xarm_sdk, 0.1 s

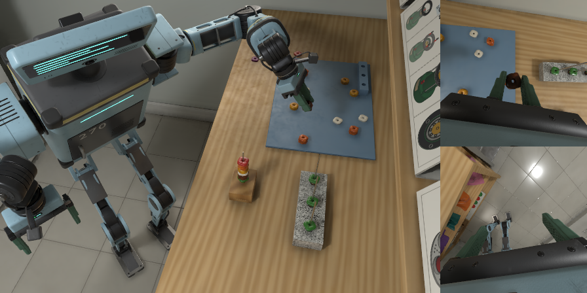R 431 -291 243, 0 0 -100, 0 -100 0, 110. L 485 500 193, 50 28 -82, 49 -87 0, 29. Base. Camera 1048 -246 1055, -53 38 -76, 62 78 -4
right.set_servo_cartesian([431.4, -290.7, 242.7, 179.9, -0.1, 0.0])
right.set_gripper_position(850)
left.set_servo_cartesian([485.3, 500.2, 193.1, -179.9, -34.8, 29.1])
left.set_gripper_position(224)
base.move(0.0, 0.0, 0.0)

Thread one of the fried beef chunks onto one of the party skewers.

right.set_servo_cartesian([431.4, -290.9, 242.6, 180.0, -0.1, 0.0])
left.set_servo_cartesian([522.8, 461.4, 198.1, -179.9, -34.8, 28.1])
left.set_gripper_position(177)
base.move(0.0, 0.1, 0.0)
